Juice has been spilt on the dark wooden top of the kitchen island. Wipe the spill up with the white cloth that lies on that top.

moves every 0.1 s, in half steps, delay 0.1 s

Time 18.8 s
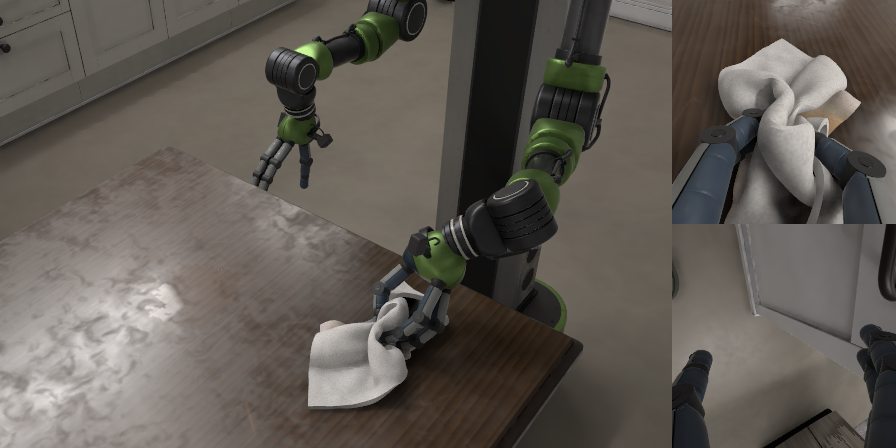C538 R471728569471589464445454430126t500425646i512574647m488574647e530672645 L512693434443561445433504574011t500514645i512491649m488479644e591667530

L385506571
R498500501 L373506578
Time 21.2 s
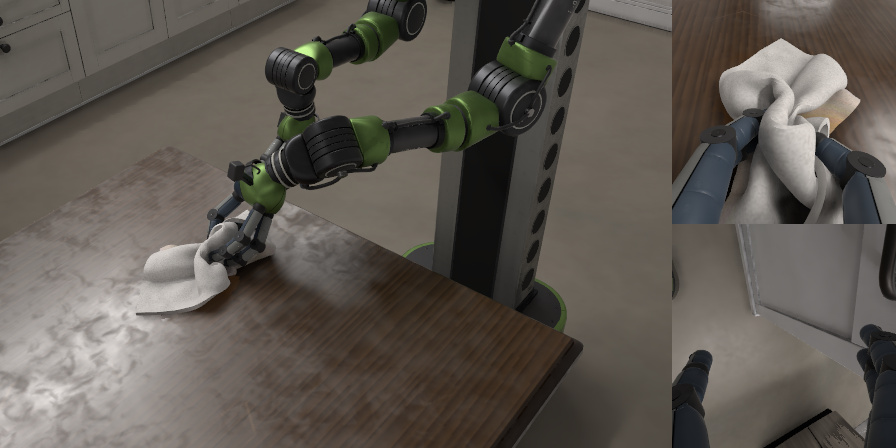C538 R470728569471589464445454431126t500425646i512574647m488574647e530672645 L455693474443561446433504575010t500514645i512491649m488481643e571664538

L607506435
L618506427
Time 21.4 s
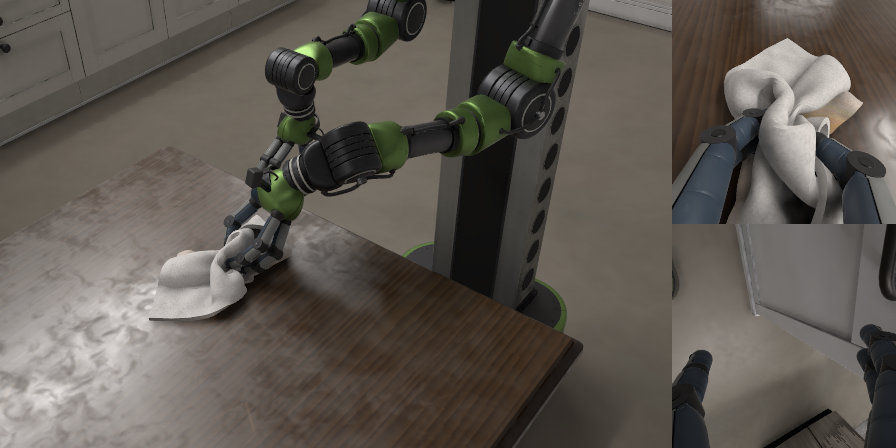C538 R470728569471589464445454431126t500425646i512574647m488574647e530672645 L463693469443561446434504575010t500514645i512491649m488481643e575666538

L626506417
R503500500 L628506413
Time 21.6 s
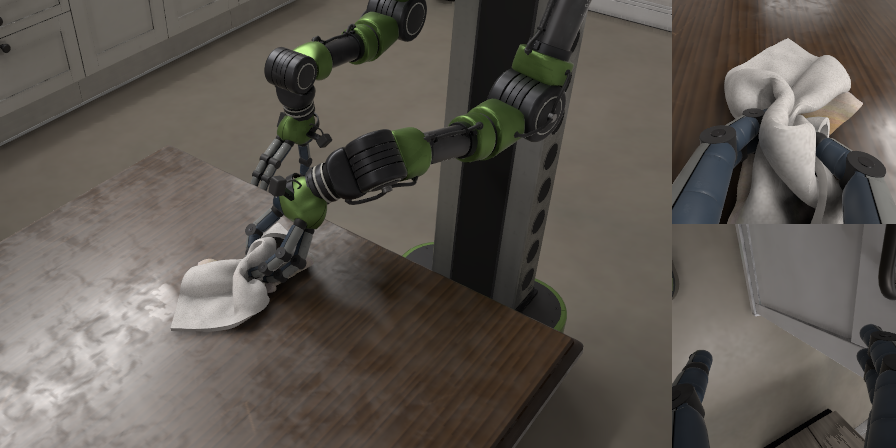C538 R470728569471589464445454431126t500425646i512574647m488574647e530672645 L470693464443561446434504575010t500514645i512491649m488481643e577667538

L630506412
L628506411
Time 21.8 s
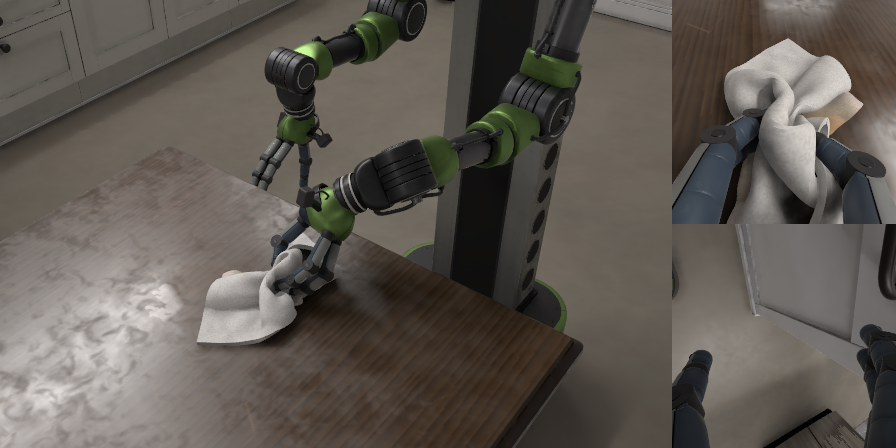C538 R470728569471589464445454431126t500425646i512574647m488574647e530672645 L480693458443561446434504575010t500514645i512491649m488481643e581668537

L628506411
L626506410
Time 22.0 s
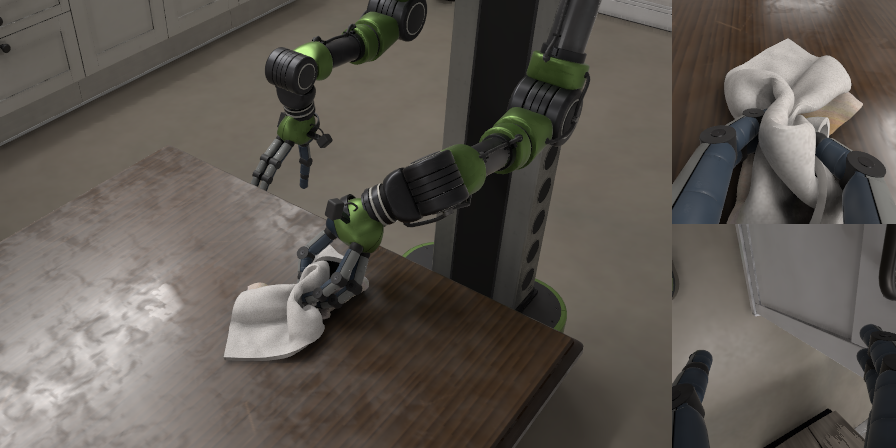C538 R470728569471589464445454431126t500425646i512574647m488574647e530672645 L490693450443561446434504575010t500514645i512491649m488481643e585668536

L624506412
L617504415
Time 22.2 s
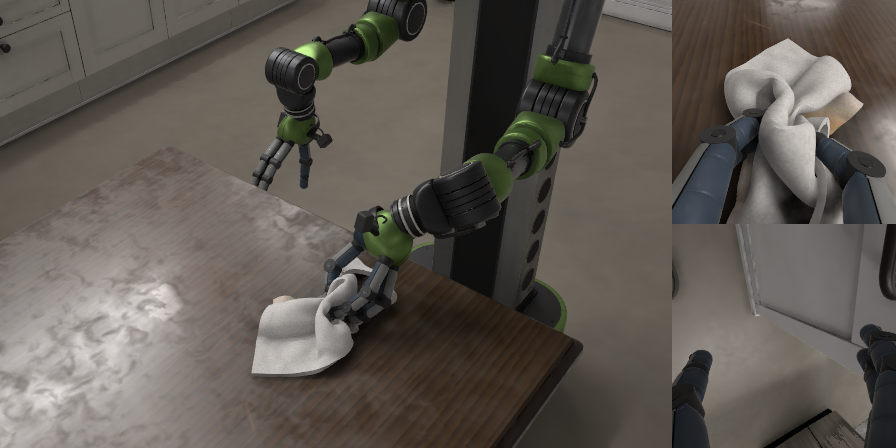C538 R470728569471589464445454431126t500425646i512574647m488574647e530672645 L499693443442561446434504575010t500514645i512491649m488481643e587668534

L595504430
L572504446
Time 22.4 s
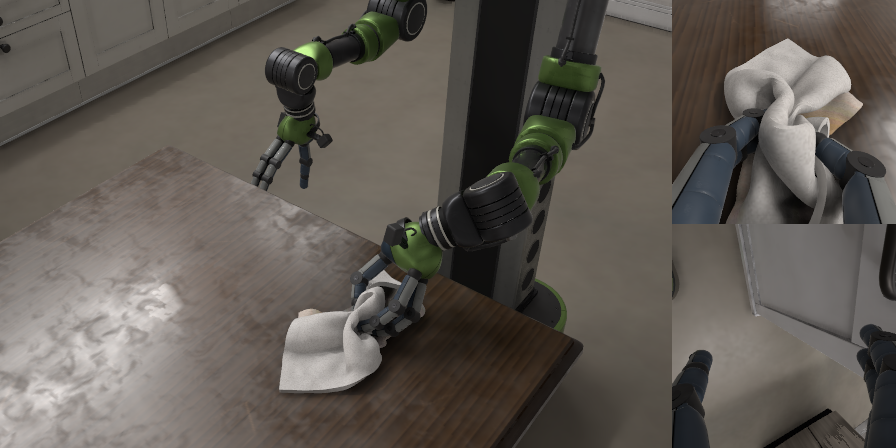C538 R470728569471589464445454431126t500425646i512574647m488574647e530672645 L508693437442561446434504575010t500514645i512491649m488481643e590668531

L544504469
hold
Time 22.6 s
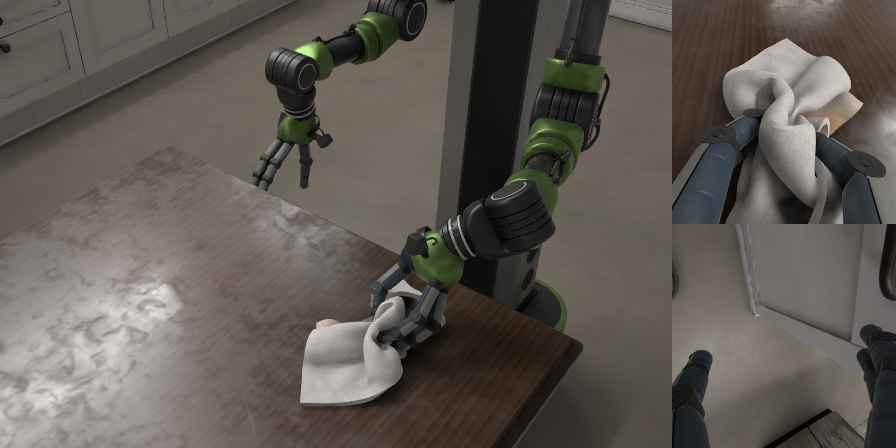C538 R470728569471589464445454431126t500425646i512574647m488574647e530672645 L514693432443561446434504575010t500514645i512491649m488481643e591667529

hold
hold
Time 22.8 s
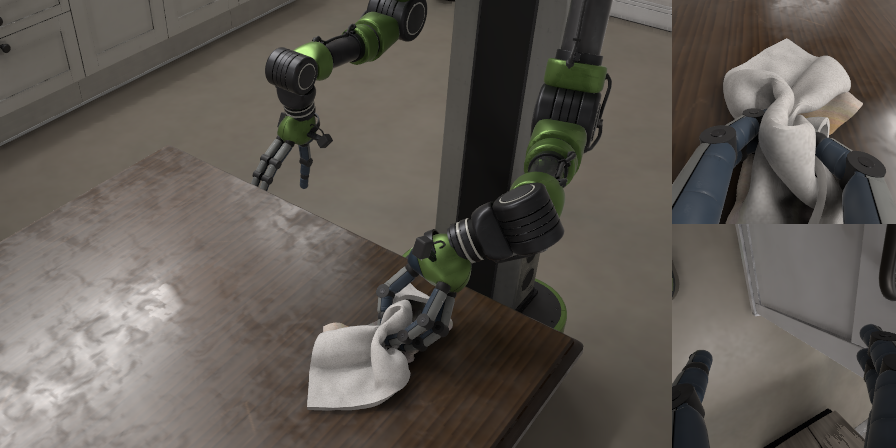C538 R470728569471589464445454431126t500425646i512574647m488574647e530672645 L515693431443561446434504575010t500514645i512491649m488481643e591667528

hold
hold
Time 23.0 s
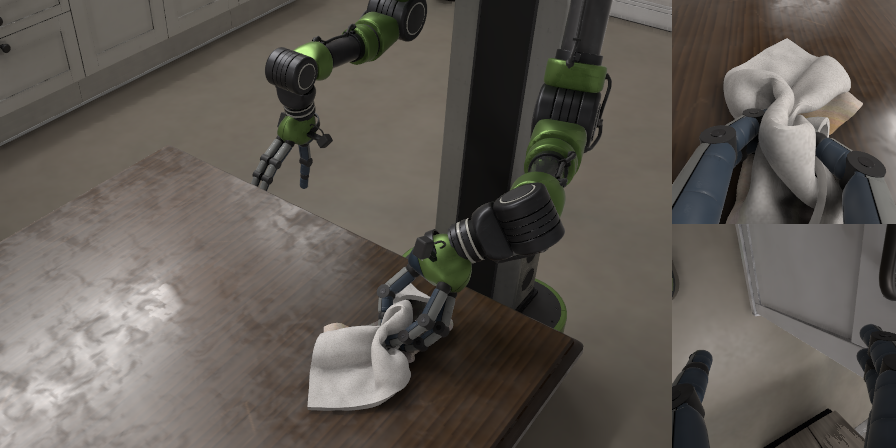C538 R470728569471589464445454431126t500425646i512574647m488574647e530672645 L515693431443561446434504575010t500514645i512491649m488481643e591667528

L503502500
L503498500t500487494i500515493m500497501
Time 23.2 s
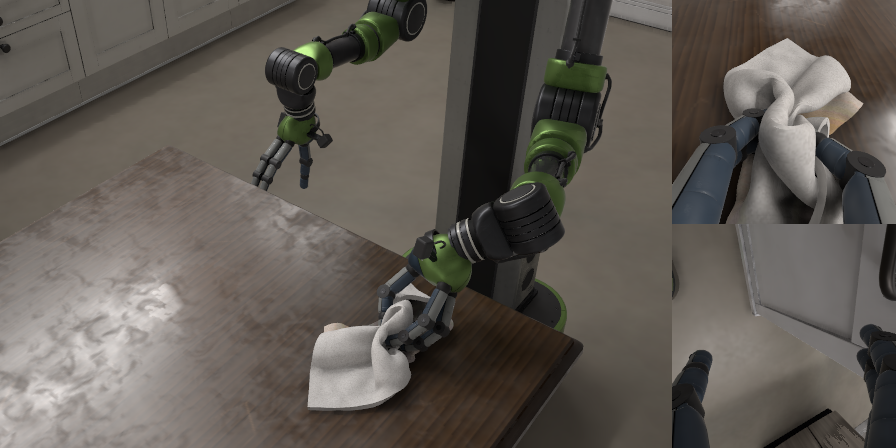C538 R470728569471589464445454431126t500425646i512574647m488574647e530672645 L515693431443561446433504575010t500514645i512491649m488481643e591667528

L503494500t500508500i500490498m500488503
L503490500t500523501i500476498m500483503
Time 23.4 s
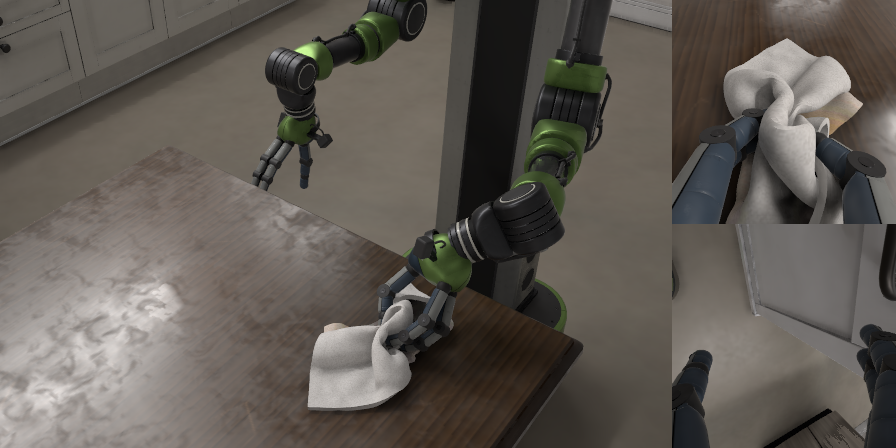C538 R470728569471589464445454431126t500425646i512574647m488574647e530672645 L515692431443562446433504574012t500515645i512490649m488480644e591667528

L503486500t500525501i500477498m500483502
L501484502t500523500i500474497m500486501
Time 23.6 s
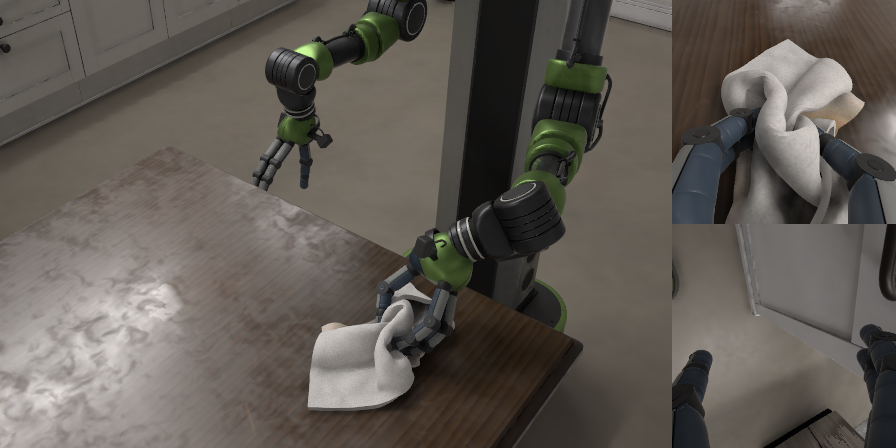C538 R470728569471589464445454430126t500425646i512574647m488574647e530672645 L516692431443562446433504574036t500527645i512477648m488469646e591667528

L503478503t500516499i500487499m500490500
L505470506t500510499i500495500m500498500
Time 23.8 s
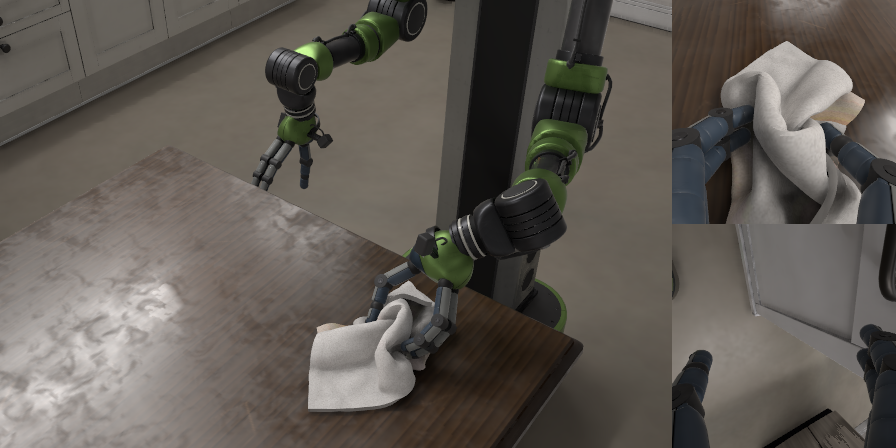C538 R470728569471589464445454430126t500425646i512574647m488574647e530672645 L516691431443562446433504575060t500540645i512464646m488461647e591667528

L512452511t500501500i500501501
L518434519t500488500i500507500m500508500
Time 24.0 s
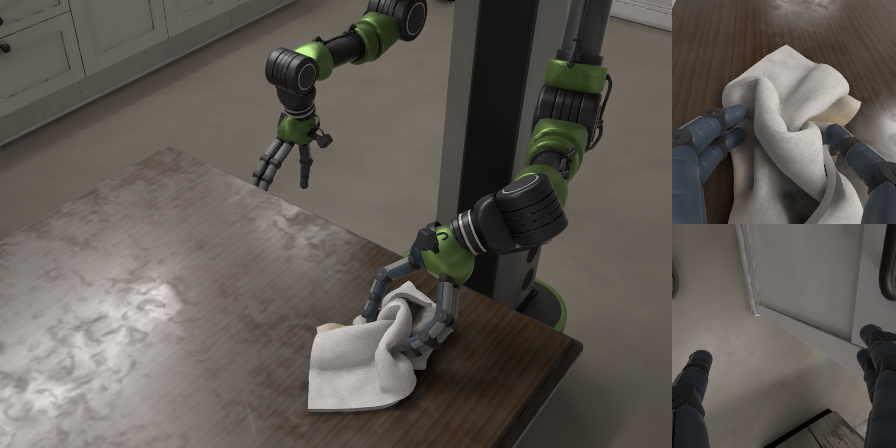C538 R470728569471589464445454431126t500425646i512574647m488574647e530672645 L516688432443562446433504575069t500546645i512461646m488459647e591667528

L527416527t500478498i500514498m500514498
L533406535t500498500i500499500m500501500
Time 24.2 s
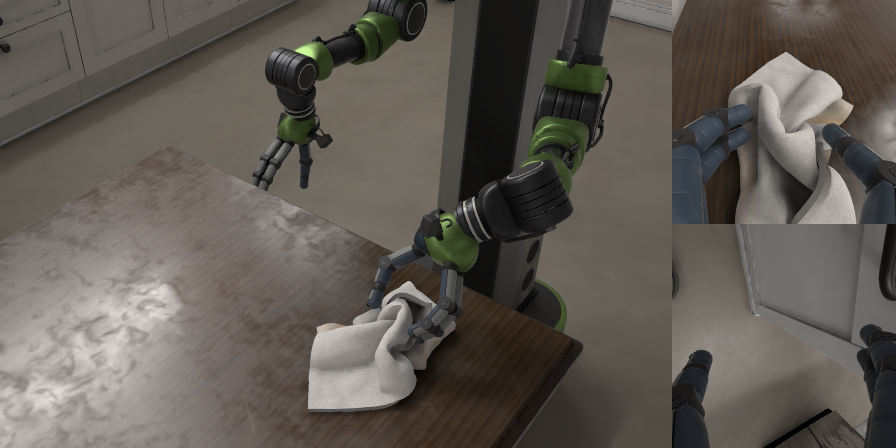C538 R470728569471589464445454431126t500425646i512574647m488574647e530672645 L517683433443562446433504575058t500539645i512465647m488463647e592667528

L538408536t500504501
L538418536
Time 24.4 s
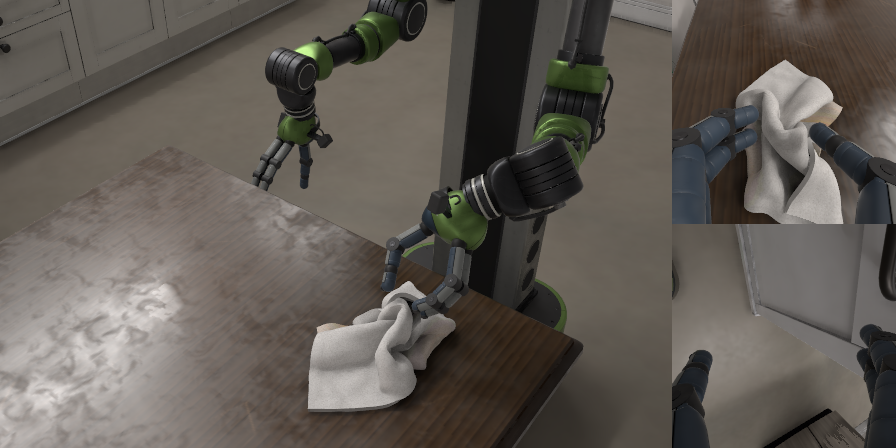C538 R470728569471589464445454431126t500425646i512574647m488574647e530672645 L520675436443562446433504574049t500534645i512468646m488467646e593667529

L531438529i500497500
L523456522
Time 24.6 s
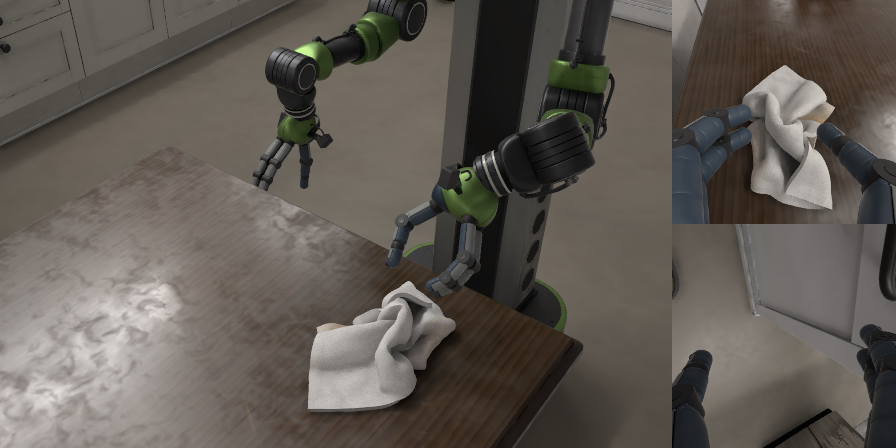C538 R470728569471589464445454431126t500425646i512574647m488574647e530672645 L523669438443562446433504574058t500539646i512463647m488463647e594668530

L514476514
hold
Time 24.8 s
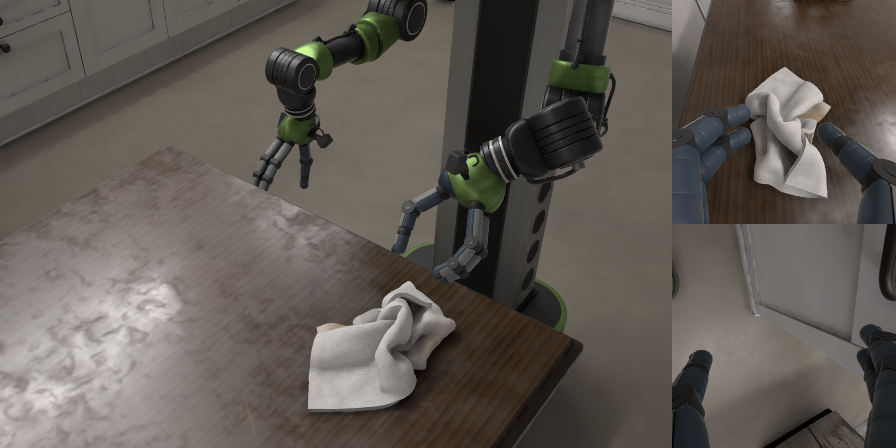C538 R470728569471589464445454431126t500425646i512574647m488574647e530672645 L525665440443562446433504575059t500539646i512463647m488463647e594668530

hold
hold
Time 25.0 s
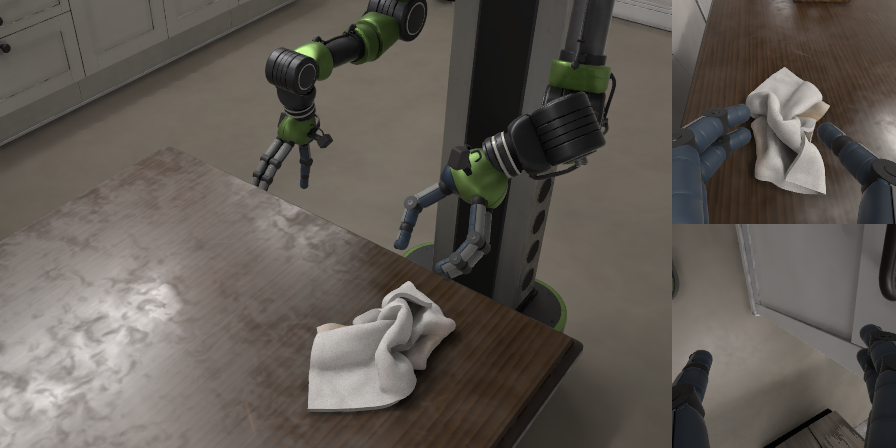C538 R470728569471589464445454431126t500425646i512574647m488574647e530672645 L525665441443562446433504575059t500539646i512462647m488463647e594668530

hold
hold
